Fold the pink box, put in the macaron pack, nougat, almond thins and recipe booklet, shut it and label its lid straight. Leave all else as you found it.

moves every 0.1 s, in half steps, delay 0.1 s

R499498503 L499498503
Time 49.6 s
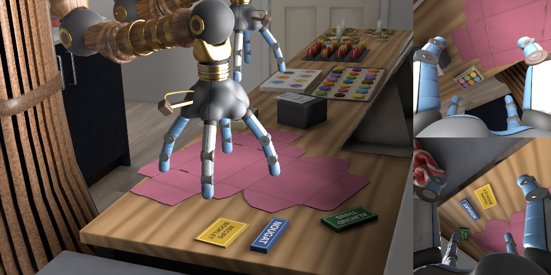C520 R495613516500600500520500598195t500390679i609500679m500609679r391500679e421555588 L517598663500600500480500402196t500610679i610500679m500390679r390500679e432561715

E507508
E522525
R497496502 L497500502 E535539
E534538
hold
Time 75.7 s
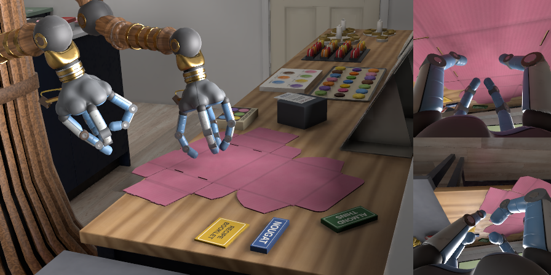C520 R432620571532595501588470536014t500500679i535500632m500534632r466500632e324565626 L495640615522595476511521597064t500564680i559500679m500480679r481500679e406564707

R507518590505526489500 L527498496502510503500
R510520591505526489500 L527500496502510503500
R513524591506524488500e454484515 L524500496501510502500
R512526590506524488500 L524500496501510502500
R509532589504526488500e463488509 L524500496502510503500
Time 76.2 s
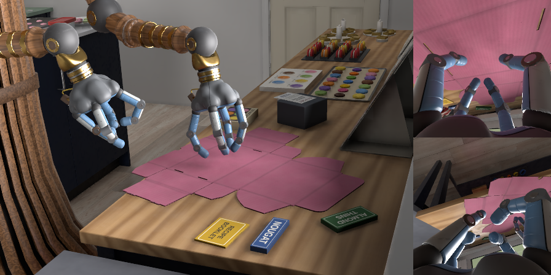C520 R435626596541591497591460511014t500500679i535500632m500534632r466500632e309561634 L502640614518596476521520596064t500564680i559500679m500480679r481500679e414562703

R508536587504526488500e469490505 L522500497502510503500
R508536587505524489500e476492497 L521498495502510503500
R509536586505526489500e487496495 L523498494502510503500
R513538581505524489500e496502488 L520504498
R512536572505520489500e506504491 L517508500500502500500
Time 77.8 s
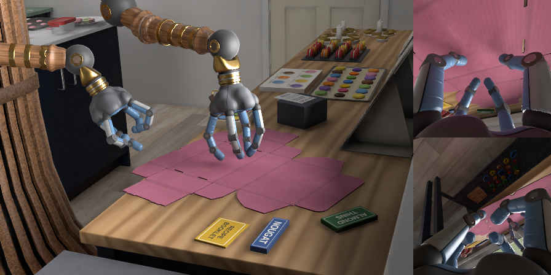C520 R441642631551585485581447476014t500500679i535500632m500534632r466500632e303559635 L512643612512597477529519594064t500564680i559500679m500480679r481500679e426557697

hold
L498502501
L496506501
L496506501
L496504501
L497504500
L497506500
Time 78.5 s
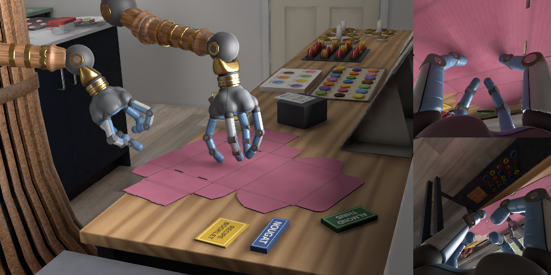C520 R441642631551585485581447476014t500500679i535500632m500534632r466500632e303559635 L511645613512597477529519594064t500564680i559500679m500480679r481500679e426557697

L497506500
L499510498500502500500
L498512497
L500498500498500501500i501500500
Li502500500
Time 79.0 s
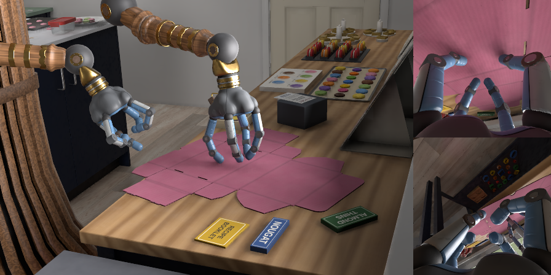C520 R441642631551584485581446476014t500500679i535500632m500534632r466500632e304559635 L511645613513597479530517594064t500564679i559500679m500480679r481500679e427556696

Li501500500
L496498501
hold
hold
R500510503498504497500 L497500500
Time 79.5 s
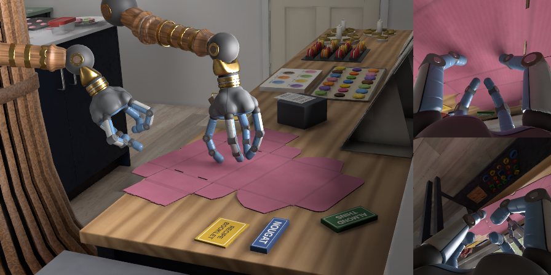C520 R441642631551585485581447476014t500500679i535500632m500534632r466500632e303559635 L511645613512597478530518594064t500564679i560500679m500480679r481500679e427556697

R502522506497506492500e506504491
R503532508496510491500e509506481
R505538507495512489500e513508481
R508538504494514485500e517508486 L497502500
R512534504494514485500
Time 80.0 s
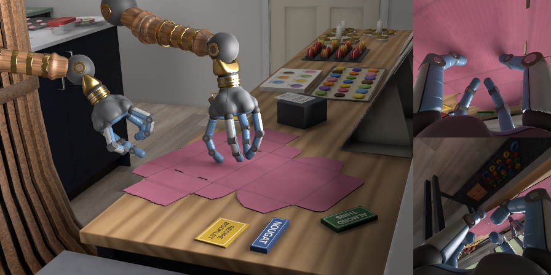C520 R442649632555580478575441472014t500500679i535500632m500534632r466500632e305560632 L511645612512597478530518594064t500564679i560500679m500480679r481500679e427556697

R514526500494514485500e525508494 L497504500
R515518494494514485500
R522510487494512487500
R525508477495512489500 L497504500t500500501
R523504477497510492500 L498504501
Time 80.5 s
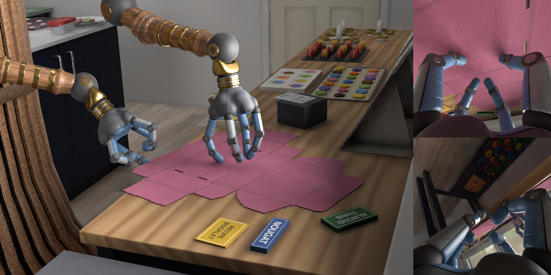C520 R447656630562570466562429466014t500500679i535500632m500534632r466500632e312562631 L511645612512597479530517594064t500564679i560500679m500480679r481500679e427556696

R517500483497506495500
R510498490
hold
hold
hold
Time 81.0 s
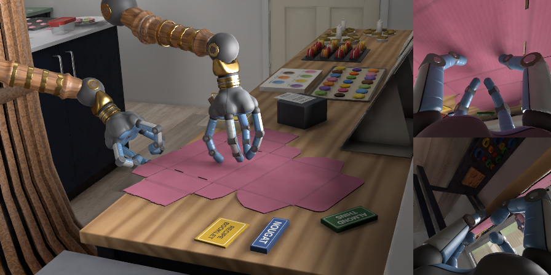C520 R452656626563567461557426465014t500500679i535500632m500534632r466500632e317564630 L511645613512597479529517594063t500563680i560500679m500480679r481500679e427556696

R497494502
R496488501
R496482501
R497478500
R497476500
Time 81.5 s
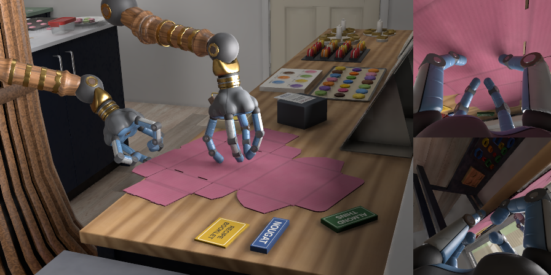C520 R451653626563567461557426465015t500499679i535500632m500534632r466500632e315563631 L511645613512597479529517594063t500563680i560500679m500480679r481500679e427556696

R499472498
R499472498 Li499500500
R500474497t500503498
R505474497 Li499501501
R508474494t500505497 L497510500
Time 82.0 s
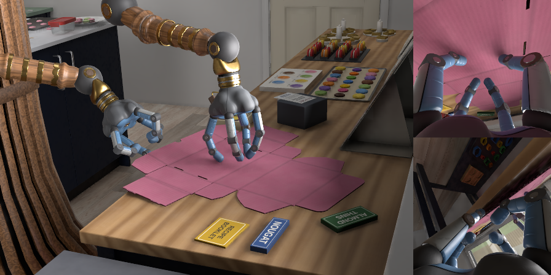C520 R452647626563567461557426465018t500496681i535500632m500534632r466500632e312562632 L511645613512597479530517594063t500563680i560499678m500480679r481500679e427556696

R510474493t500507497 Li499502502
R513476491t500507496 Li500502502
R516478488t500509495 L497512502496500498500
R517478486500500497500 L497514502
R520478483t500510495
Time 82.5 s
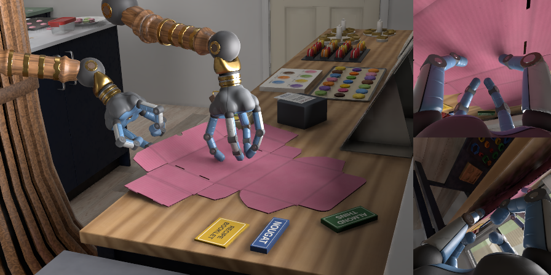C520 R454641623563567461557426465018t500496680i535500632m500534632r466500632e313562631 L512644612512597478530517594064t500563680i557499679m500480679r481500679e428556696

R523480484t500510494
R524482486
R524486486t500508495
R521490485
R520492486
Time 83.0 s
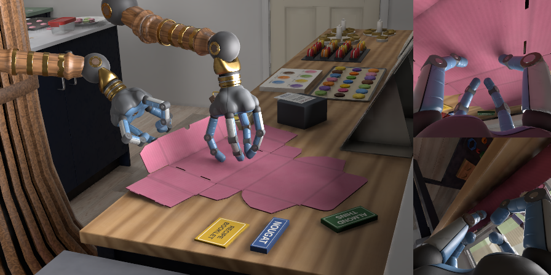C520 R459637619563567461557426464014t500501678i535500632m500534632r466500632e315563630 L512644612512597479530517594063t500563680i556498679m500480679r481500679e428556696

R516496488
R511498492t500505497
R507498495 Li505503499
Rt500504498 Li509505499
Li512506499
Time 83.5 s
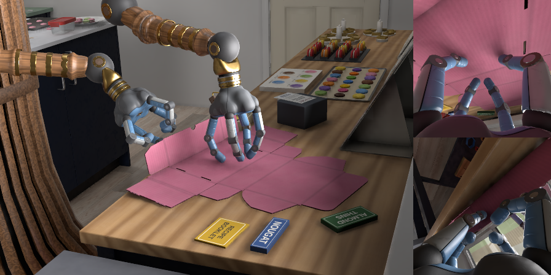C520 R462637617564567461557426464012t500502677i535500632m500534632r466500632e318564629 L512645612513597479530517594062t500562680i557499678m500480679r481500679e427556696

Rt500503499 Li513506500
Li512504501
Rt500503498 Li508502502
Rt500503498
hold
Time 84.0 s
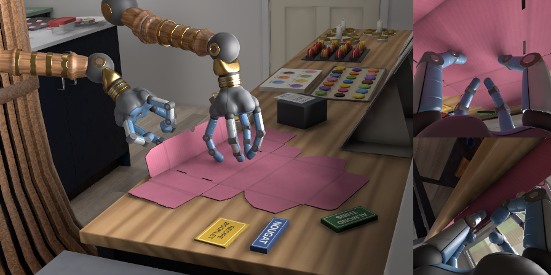C520 R462637617564567461557426465014t500500679i535500632m500534632r466500632e318564629 L512645612512597478530517594062t500562680i563503677m500480679r481500679e427556696

hold
L494512502
L494514502
Rt500505497 L492516503i496496501
L492518503i492494501
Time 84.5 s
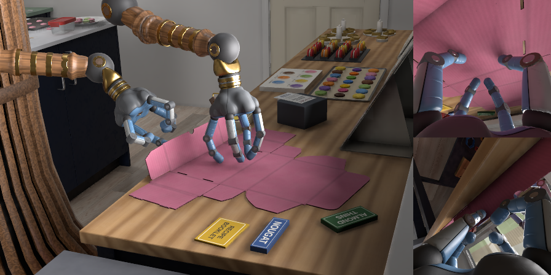C520 R462637617564567461557426465015t500499679i535500632m500534632r466500632e318564629 L512645612512597478530517594062t500562680i563503678m500480679r481500679e427556696

L492518503i490492502
Li491493502
Li496497501
Li502502501
hold
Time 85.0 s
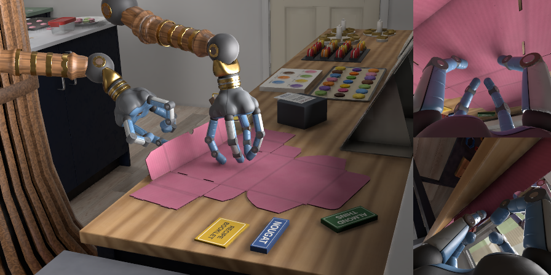C520 R462637617564567461557426465014t500501678i535500632m500534632r466500632e318564629 L512646612513597479531516594060t500560679i553494680m500480679r481500679e428556696

R504498502t500503498
R507500507
R510500510498498501500
R512500514t500502499
R516500516
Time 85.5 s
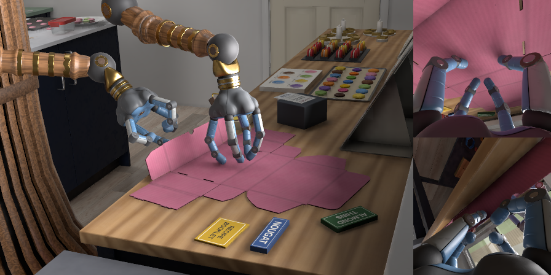C520 R463637618563567461557426465013t500501678i535500632m500534632r466500632e319564628 L512646612513597479530516594061t500561679i553495680m500480679r481500679e427556696

R519500516
R522500517t500501499
R523498515t500501500
R523496508
R524496503
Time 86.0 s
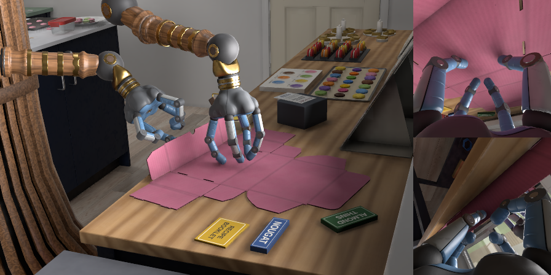C520 R468637623563567461557426466014t500500679i535500632m500534632r466500632e325566626 L512646612513597479530516594061t500561679i553495680m500480679r481500679e427556696

R527498496
R526498492t500500499
R525500490
R520502491t500501499
R516502488t500502499
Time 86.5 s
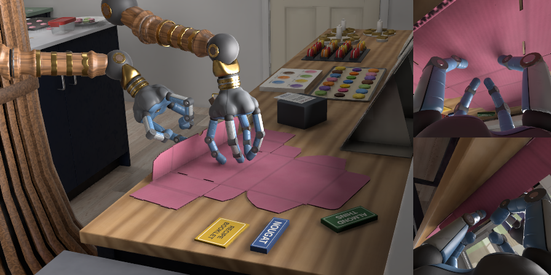C520 R475636621563567461557426465015t500499679i535500632m500534632r466500632e331566623 L512646612513597479530516594061t500561679i553495680m500480679r481500679e427556696

R510502490
hold
R502500496
Rt500503499
hold
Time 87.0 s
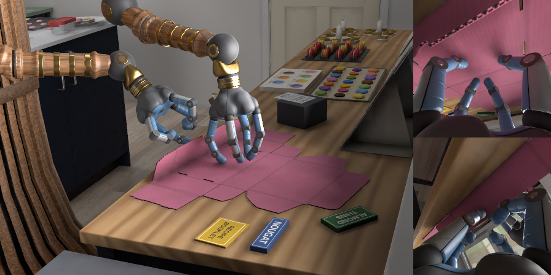C520 R476637620564567462557426465015t500499679i535500632m500534632r466500632e333567622 L512646612513597479530516594061t500561679i553495680m500480679r481500679e427556696

hold
hold
Rt500501499
hold
Rt500502499
Rt500503498
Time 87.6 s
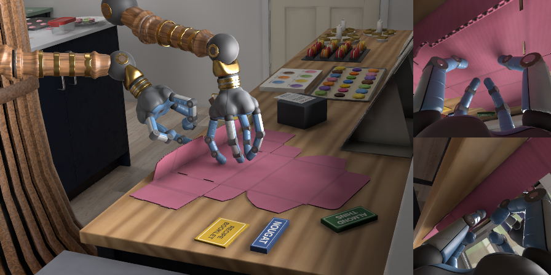C520 R476637620564567462557426465015t500499679i535500632m500534632r466500632e333567622 L512646612513597479530516594061t500561679i553495680m500480679r481500679e427556696

hold
R498498501
R492498506
R487498509
R485498513
R483500517499498498500
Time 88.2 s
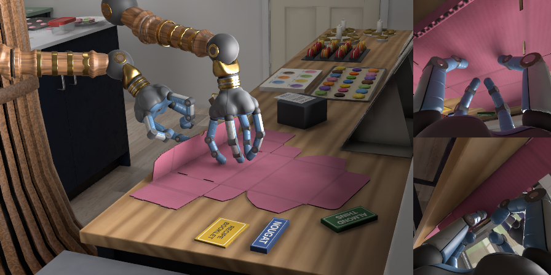C520 R475636622564567462557426465013t500502678i535500632m500534632r466500632e332566623 L512646612513597479530516594061t500561679i553495680m500480679r481500679e427556696

R481502518t500500501
R478502518500500500500t500499501
R478504518
R479508515
R482508513t500499500
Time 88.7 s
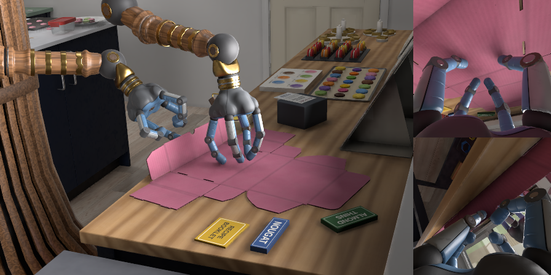C520 R469637626564567462557425466013t500501678i535500632m500534632r466500632e327566625 L512646612513597479530516594061t500561679i553495680m500480679r481500679e427556696

R485508510t500499500
R490508507
hold
R497502500
hold
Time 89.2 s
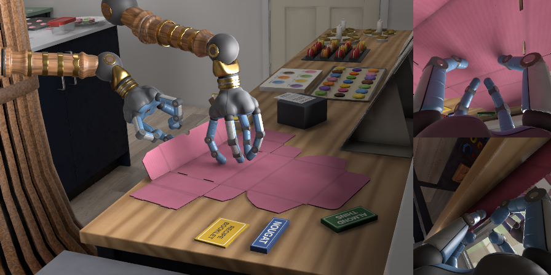C520 R467638628564567462557425466015t500500678i535500632m500534632r466500632e325566626 L512646612513597479530516594061t500561679i553495680m500480679r481500679e427556696

hold
R482496498503500500500 L492508503t500502501i505504500
R463490492507498500500 L491500504t500501500i502501500
R449484487513498501500 L491490504i500499500m500499500r499500500
R443480479517498503500 L494482502t500501500i500498500m500498500r498500500
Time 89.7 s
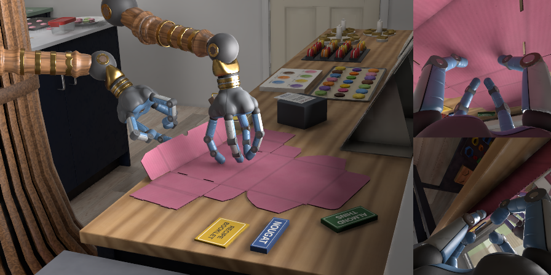C520 R461637627564569465558427463015t500500678i535500632m500534632r466500632e319565628 L511645612512597479530517594061t500561679i555497680m500480679r481500679e427556696

R451476469522498504500 L497484500500496503500t500504500i502500500m500492500r492500500
R460474457530498504500 L497494502503490505500t500509500i508503500m500481500r481500500
R466472448532496504500 L497498502503488505500t500514499i513503499m500471500r471500500
R467470443535496505500 L494500502503490505500t500514499i513503499m500467500r467500500
R467468440535496505500 L492498506505490504500t500508499i507502499m500471500r471500500
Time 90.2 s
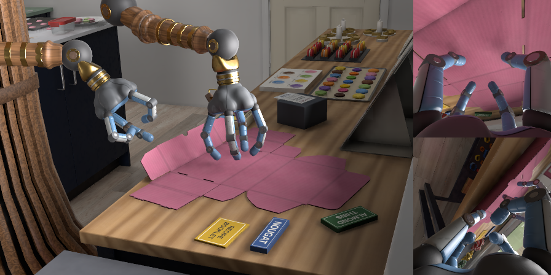C520 R449631617562577486562441448015t500500678i535500632m500534632r466500632e303560630 L510643613511598481523516596094t500573679i564498679m500459679r459500679e427556696

R469468439533496506500 L490496507505488504500t500501500i502501500
R472468436533496506500 L487498509503488505500t500497500i498500500
R474468435533496506500 L487500509505490507500t500496500i496500500
R476466434535494505500 L484500509506490505500t500496500i497500500
R479468432535494505500 L482498510506490505500t500496500
